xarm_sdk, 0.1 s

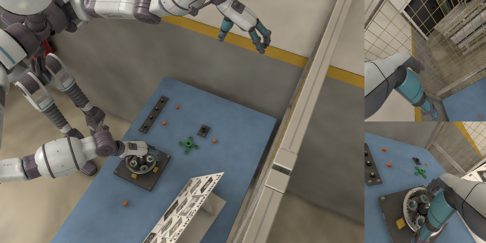R 694 -129 69, 2 3 -100, 73 69 4, 119, tips 22 -20 148, 30 138 149, 6 138 151. L 952 189 668, 7 17 -98, -98 -15 -10, 119, tips 21 14 152, 30 -130 154, 6 -130 154. Camera 1253 -597 1458, -31 45 -84, 83 56 -1
right.set_servo_cartesian([694.4, -129.4, 69.2, 177.8, -0.2, 133.5])
right.set_gripper_position(850)
right.move_thumb(21.7, -19.7, 147.8)
right.move_index(30.3, 137.6, 149.5)
right.move_middle(5.7, 137.6, 151.0)
left.set_servo_cartesian([952.2, 188.6, 668.4, -174.3, 9.0, -80.6])
left.set_gripper_position(850)
left.move_thumb(21.4, 13.5, 151.9)
left.move_index(29.9, -129.6, 153.6)
left.move_middle(5.8, -130.1, 154.5)

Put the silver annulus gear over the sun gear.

right.set_servo_cartesian([693.8, -128.5, 65.1, 177.8, -0.2, 133.4])
right.move_thumb(21.1, 0.3, 151.8)
right.move_index(29.1, 119.9, 154.4)
right.move_middle(6.7, 127.2, 152.9)
left.set_servo_cartesian([951.7, 189.1, 668.7, -174.3, 9.0, -80.6])
